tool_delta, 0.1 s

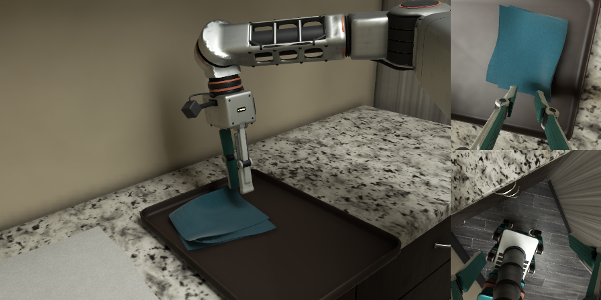R 600 217 680, 0 100 0, 92 0 39, 144. L 8 394 768, 10 98 -15, -48 18 86, 35. Camera 1376, -2 39 92, 100 5 0

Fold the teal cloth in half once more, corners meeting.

R500500500 L496484495485489502540
